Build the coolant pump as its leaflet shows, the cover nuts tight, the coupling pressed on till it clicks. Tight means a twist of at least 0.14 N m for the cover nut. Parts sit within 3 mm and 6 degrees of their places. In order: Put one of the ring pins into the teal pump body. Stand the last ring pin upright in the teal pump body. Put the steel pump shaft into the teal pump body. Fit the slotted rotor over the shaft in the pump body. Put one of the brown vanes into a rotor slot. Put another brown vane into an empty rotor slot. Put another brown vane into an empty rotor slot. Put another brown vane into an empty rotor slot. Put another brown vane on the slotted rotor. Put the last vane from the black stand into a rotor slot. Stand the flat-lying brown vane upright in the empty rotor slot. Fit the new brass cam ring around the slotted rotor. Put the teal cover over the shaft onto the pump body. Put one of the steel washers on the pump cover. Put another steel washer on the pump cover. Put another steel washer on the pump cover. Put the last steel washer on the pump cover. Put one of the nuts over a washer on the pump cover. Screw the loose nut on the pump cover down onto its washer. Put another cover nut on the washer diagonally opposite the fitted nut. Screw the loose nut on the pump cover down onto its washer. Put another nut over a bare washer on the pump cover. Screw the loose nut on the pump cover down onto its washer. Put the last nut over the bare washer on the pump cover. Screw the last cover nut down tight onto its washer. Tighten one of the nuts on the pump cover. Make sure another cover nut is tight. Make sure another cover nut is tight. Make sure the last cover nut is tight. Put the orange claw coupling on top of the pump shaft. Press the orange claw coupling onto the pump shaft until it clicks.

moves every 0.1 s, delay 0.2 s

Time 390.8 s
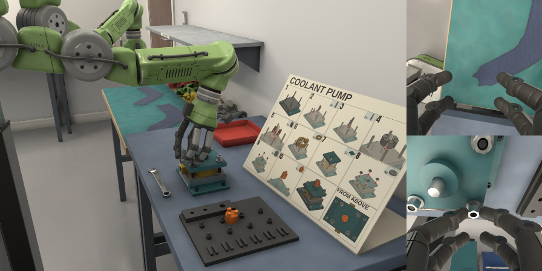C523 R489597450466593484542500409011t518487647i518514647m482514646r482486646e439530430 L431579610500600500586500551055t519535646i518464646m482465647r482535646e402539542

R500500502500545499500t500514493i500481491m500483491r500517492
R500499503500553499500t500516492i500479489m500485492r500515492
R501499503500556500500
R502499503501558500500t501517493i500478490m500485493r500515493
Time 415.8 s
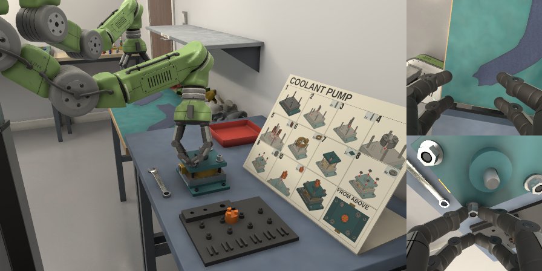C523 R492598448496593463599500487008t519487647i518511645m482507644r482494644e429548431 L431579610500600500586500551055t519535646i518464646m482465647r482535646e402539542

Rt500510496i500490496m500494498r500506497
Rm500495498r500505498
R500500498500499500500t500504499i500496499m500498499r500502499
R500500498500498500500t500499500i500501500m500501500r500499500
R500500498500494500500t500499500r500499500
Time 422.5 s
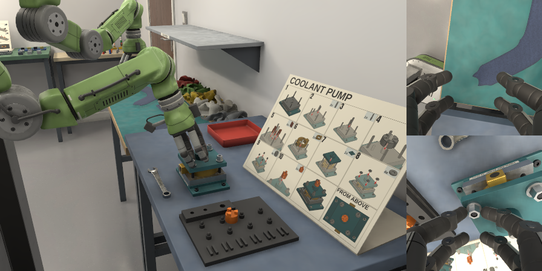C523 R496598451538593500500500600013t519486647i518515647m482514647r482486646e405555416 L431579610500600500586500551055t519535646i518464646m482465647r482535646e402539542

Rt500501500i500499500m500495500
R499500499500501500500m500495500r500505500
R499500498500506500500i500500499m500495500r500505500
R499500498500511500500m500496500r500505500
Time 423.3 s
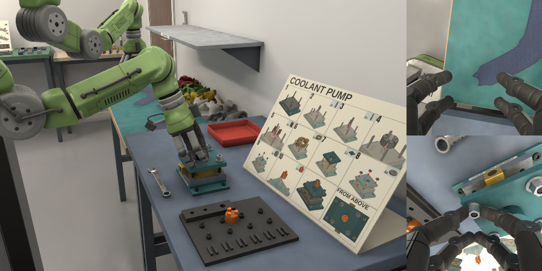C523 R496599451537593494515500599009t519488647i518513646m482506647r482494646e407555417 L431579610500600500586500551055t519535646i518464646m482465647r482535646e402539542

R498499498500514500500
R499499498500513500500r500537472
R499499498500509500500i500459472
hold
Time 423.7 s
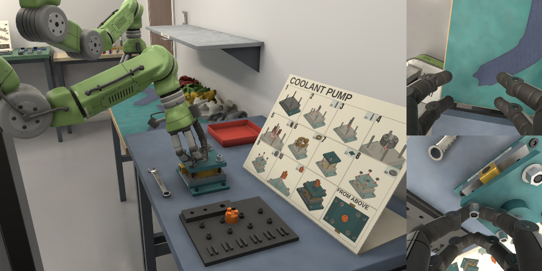C523 R495599450535593487534500594006t519489646i518512646m482504645r482495645e409555418 L431579610500600500586500551055t519535646i518464646m482465647r482535646e402539542

hold
R499499498500504500500
R499499498500509500500
R499499498500511500500
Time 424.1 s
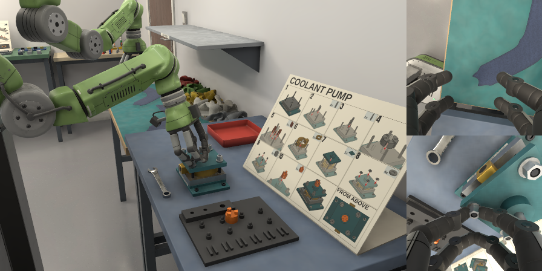C523 R495599450534593485540500592006t519489646i518512646m482504645r482495645e410555419 L431579610500600500586500551055t519535646i518464646m482465647r482535646e402539542

R499499498500511500500
R499499498500510500500
R499499498500510500500
hold
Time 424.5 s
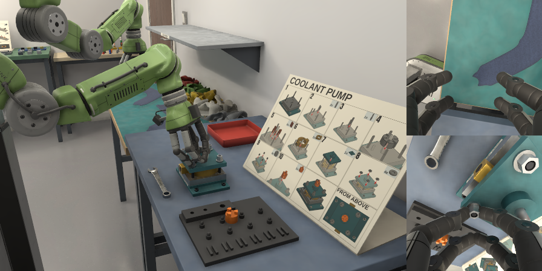C523 R495599449532593480553500585006t519489646i518512646m482504645r482495645e412554420 L431579610500600500586500551055t519535646i518464646m482465647r482535646e402539542

R499499499500503500500
hold
hold
R499499499500504500500
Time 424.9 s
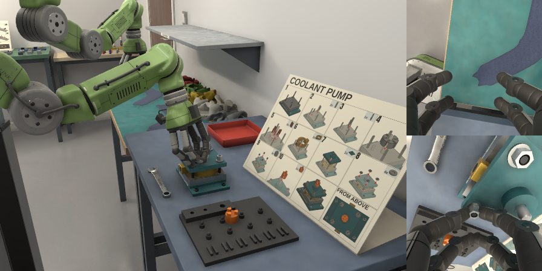C523 R495599449530593478559500580006t518489646i518512646m482504645r482495645e413554421 L431579610500600500586500551055t519535646i518464646m482465647r482535646e402539542

R499499498500508500500
R499499498500510500500
R499499498500511500500
R499499498500511500500
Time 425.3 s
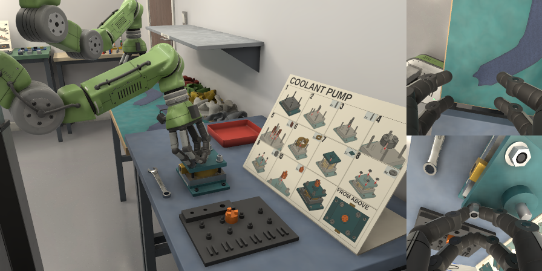C523 R495599449529593476565500576006t518489646i518512646m482504645r482495645e414554422 L431579610500600500586500551055t519535646i518464646m482465647r482535646e402539542

R499499499500510500500
R499499499500507500500
hold
hold
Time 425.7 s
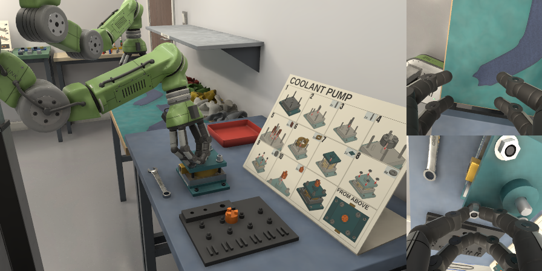C523 R494599449525593472575500566006t518489646i518511646m482504645r482495645e416554423 L431579610500600500586500551055t519535646i518464646m482465647r482535646e402539542

R499499499500506500500
R499499498500511500500
R498499498500514500500
R498499498500514500500
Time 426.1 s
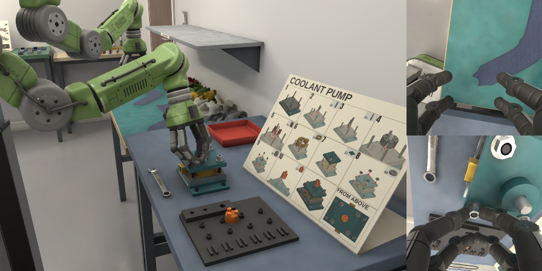C523 R494599448523593470579500561006t518489646i518511646m482504645r482495645e417553424 L431579610500600500586500551055t519535646i518464646m482465647r482535646e402539542

R499499499500509500500
hold
hold
R499499498501505500500
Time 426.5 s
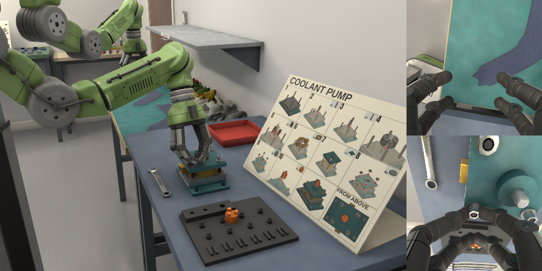C523 R494599448518593467587500549006t518489647i518511646m482504645r482495645e419553426 L431579610500600500586500551055t519535646i518464646m482465647r482535646e402539542

R499499498500510500500
R499499498500512500500
R499499498500511500500i499460472
R499499498500507500500t501531481i499460473
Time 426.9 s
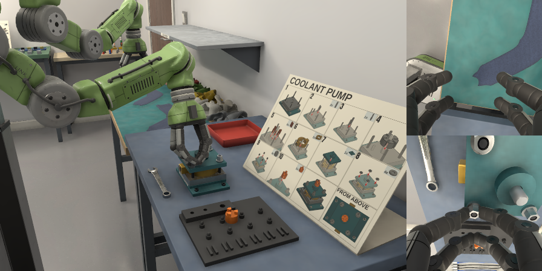C523 R493599448515593466591500541007t518489647i518511646m482504645r482495645e421552427 L431579610500600500586500551055t519535646i518464646m482465647r482535646e402539542

Ri499460473
Ri499460473
Ri499460473
R499499498500501500500i499460473
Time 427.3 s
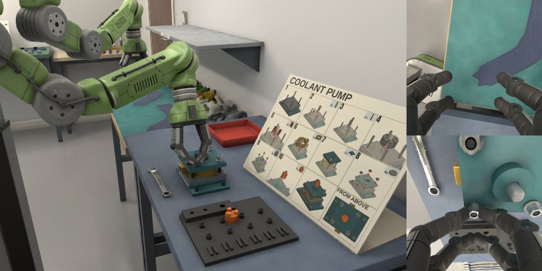C523 R493599448513593465594500534007t518489647i518511646m482504645r482495645e422552427 L431579610500600500586500551055t519535646i518464646m482465647r482535646e402539542

R499499498500504500500i498460473
R499499498500508500500i498460472
R499499498500509500500i498460473
R499499498500509500500i498460473
R499499498500506500500i498460473
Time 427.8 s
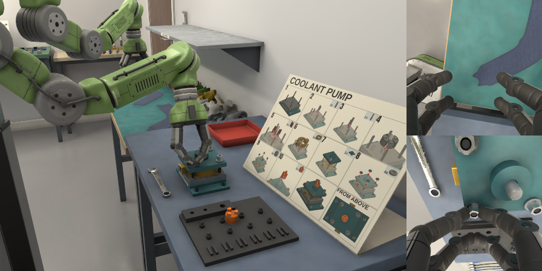C523 R493599448510593464596500526007t518489647i518511646m482504645r482495645e423552428 L431579610500600500586500551055t519535646i518464646m482465647r482535646e402539542

Ri498460473
Ri498460473
Ri498460473
R500499498500502500500i498460473
R499500498500506500500i498460473
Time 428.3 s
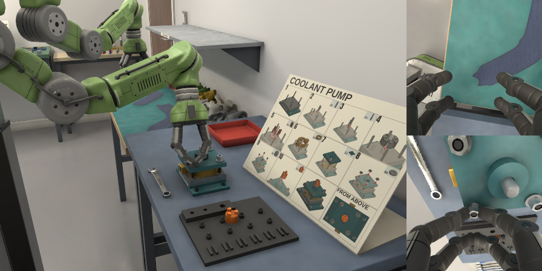C523 R493599448509593464598499522007t518489647i518511646m482504645r482495645e424551428 L431579610500600500586500551055t519535646i518464646m482465647r482535646e402539542

R499500498500510500500t501531480i498460473
R499499498500508501500i498460473
Ri498460473
Ri498460473
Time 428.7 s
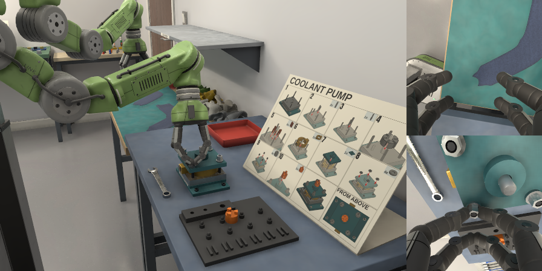C523 R492598448505593463599500513007t518489647i518511646m482504645r482495645e425551429 L431579610500600500586500551055t519535646i518464646m482465647r482535646e402539542

R499500498499501500500i497461474
Ri497461474
Ri497461474
R499500498500501500500i497461474
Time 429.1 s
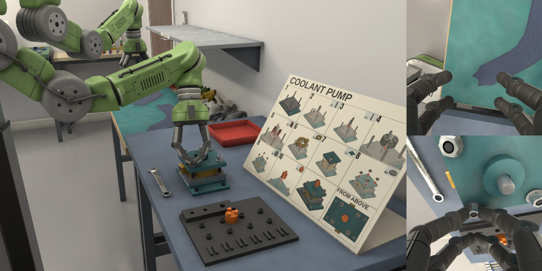C523 R492598448505593463599500512007t518489647i518511646m482504645r482495645e425551429 L431579610500600500586500551055t519535646i518464646m482465647r482535646e402539542

R499500498500504500500i497461474
R499500498500507500500i497461474
Ri497461474
Ri497461474
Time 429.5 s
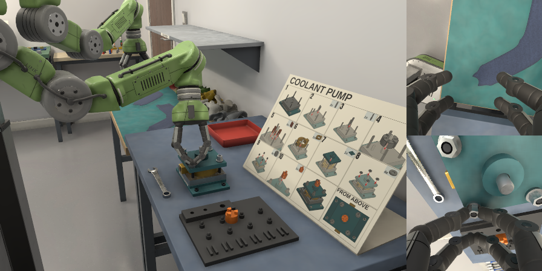C523 R492599448503593463600499508006t518489647i518511645m482504645r482495645e426550429 L431579610500600500586500551055t519535646i518464646m482465647r482535646e402539542

Ri497461475
Ri497461475
R499499498500501500500i497461475
R499499498500504500500i496461475
R499499499500505500500i496461475
R499499498500504500500i496461475
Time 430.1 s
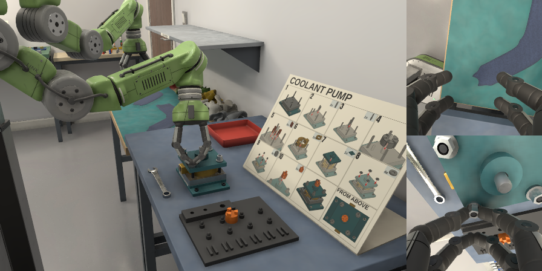C523 R492599448503593463600500506007t518489647i518511646m482504645r482495645e426550429 L431579610500600500586500551055t519535646i518464646m482465647r482535646e402539542

Ri496461475
Ri496461475
Ri496461475
R499499499500501500500i496461475
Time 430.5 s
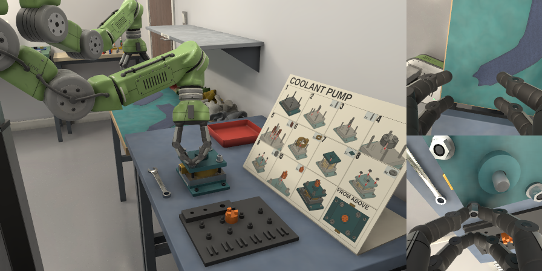C523 R492599448501593463600500502006t518489647i518511646m482504645r482495645e427550430 L431579610500600500586500551055t519535646i518464646m482465647r482535646e402539542

R499499499500504500500i496461475
R499499499500506500500i496461475
R499499498500505500500i496461475
Ri496461475
Ri495461475
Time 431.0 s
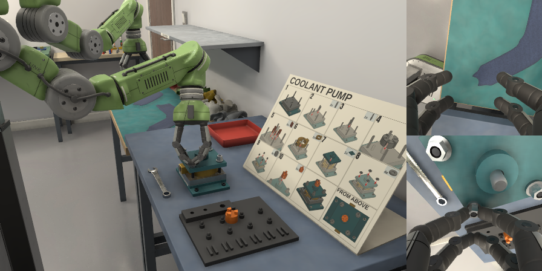C523 R492599448499593463600500497006t518489647i518511646m482504645r482495645e428550430 L431579610500600500586500551055t519535646i518464646m482465647r482535646e402539542

R499499499500501500500i495461475
Rt502532479i495461475
Ri495461475
R499500498500504500500i495461475
R499500499500506500500i495461475
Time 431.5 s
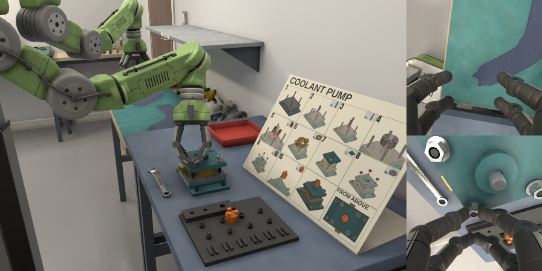C523 R492599448499593463600500496007t518489647i518511646m482504645r482495645e428550430 L431579610500600500586500551055t519535646i518464646m482465647r482535646e402539542

R499499499500505500500i495461475
Ri495461475
Ri495461475
Ri495462475
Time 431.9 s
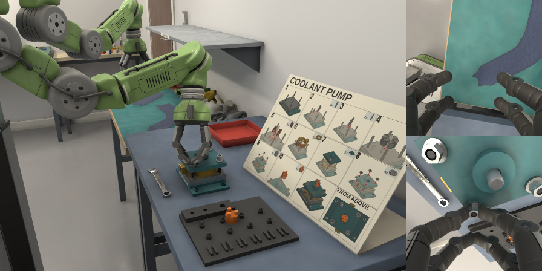C523 R492598448497593463600500491007t519489647i518511646m482504645r482495645e429549430 L431579610500600500586500551055t519535646i518464646m482465647r482535646e402539542

Ri495461475
R499500499500504500500i495461475
R499500499500507500500i495461475
R499500499500506500500i495462475
Ri495462475
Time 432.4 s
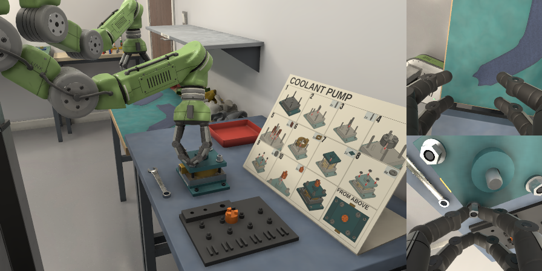C523 R491598448495593463599500487007t519489647i518511646m482504645r482495645e429549431 L431579610500600500586500551055t519535646i518464646m482465647r482535646e402539542

Ri495462476
Ri495462476
Rt501525486i497470484m500470480r500529481
R499499498t500509496i498489496m500489495r500511495
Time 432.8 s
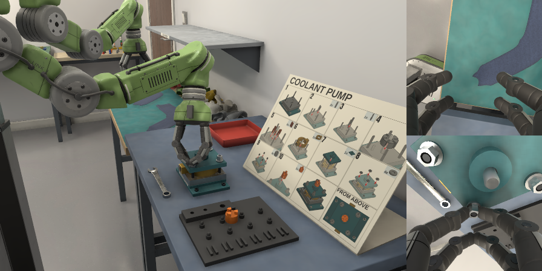C523 R491598448495593463599500485007t519489647i518511646m482504645r482495645e429549431 L431579610500600500586500551055t519535646i518464646m482465647r482535646e402539542

Rt500499500i500500501m500501500r500499500
R500499499500499500500t500498500i500500499m500501500
R500500499500497500500t500498500i500501500m500501500r500499500
R499500499501496500500t500499499i500502499m500501499r500499499
R499499498501495500500t500496500i500506500m500506500r500493500e497498499
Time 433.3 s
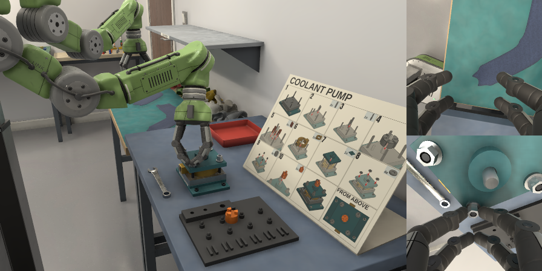C523 R492599448495593463599500487012t518485647i518513646m482507646r482492646e429549431 L431579610500600500586500551055t519535646i518464646m482465647r482535646e402539542

R500499499500491500500t500495499i500507500m500510500r500492500
R500500499500486500500t500497500i500505500r500492501
R501500499500476500500t500500499i500501501r500495501
R502500499500467499500t500501500i500499500r500497501
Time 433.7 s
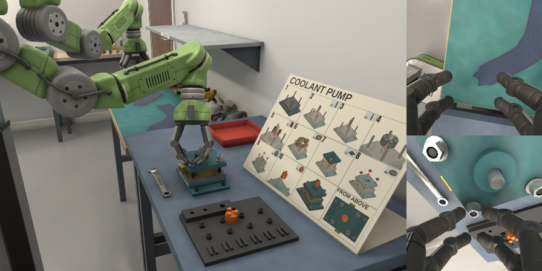C523 R492599448500593463600500500022t518481646i518519646m482514646r482485646e427549430 L431579610500600500586500551055t519535646i518464646m482465647r482535646e402539542

R502500500500460499500m500502500
R502499500500458500500i500499500
R502499501500457500500
R502500501500457500500
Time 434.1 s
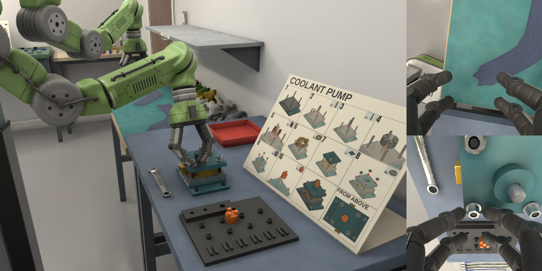C523 R494598448519593468586500551021t518482646i518518646m482517646r482483646e419553425 L431579610500600500586500551055t519535646i518464646m482465647r482535646e402539542

R502500502500457500500
R501500502500460499500
R500499501500475499500
R499499499501490499500
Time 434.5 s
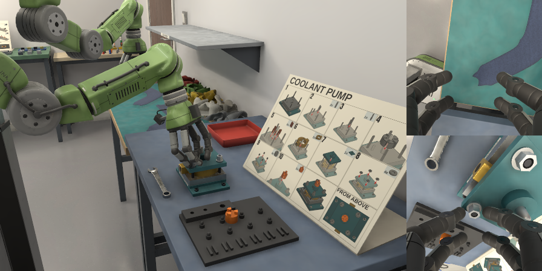C523 R495599450534593484541500591020t518482646i518518647m482518646r482483646e410555419 L431579610500600500586500551055t519535646i518464646m482465647r482535646e402539542

R500499499
hold
Rt500502500i500497500m500499500r500503500
Rt500505500i500495500m500496500r500505500
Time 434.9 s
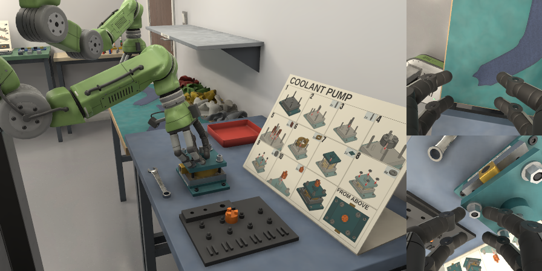C523 R495598450536593488533500595020t518482646i518518647m482518646r482483646e408555418 L431579610500600500586500551055t519535646i518464646m482465647r482535646e402539542

hold
Rt500505500i500495500r500505500
Rt500504500i500495500m500496500r500505500
Rt500499500i500499500r500505500
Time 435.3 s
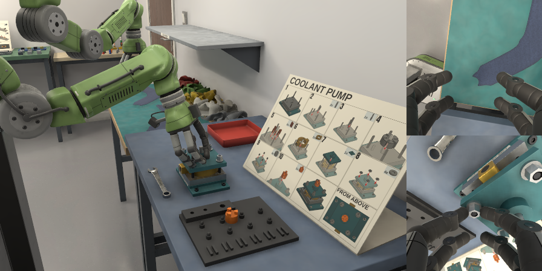C523 R495598450536593488533499594012t518487646i518514647m482514646r482487647e408555418 L431579610500600500586500551055t519535646i518464646m482465647r482535646e402539542

R499500499500501500500t500499500m500496501r500505500
R499500499500505500500i500500499m500496501r500505500
R499500498500510500500m500496500r500504500
R499500498500513500500m500494500r500503500
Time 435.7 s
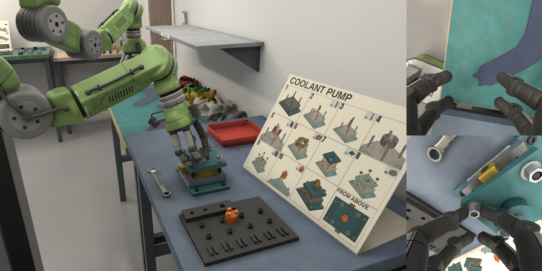C523 R495599450535593487536499593012t518486647i518514647m482511647r482493647e409555418 L431579610500600500586500551055t519535646i518464646m482465647r482535646e402539542

R499500498500514500500t500506498i500491497m500492497r500507497
R498500498500514500500t500517492i500475488m500476487r500523486
R498499498500514500500t500527485i500462476m500464474r500537473
R498499498500514500500t500530482i500459472m500461470r500539469
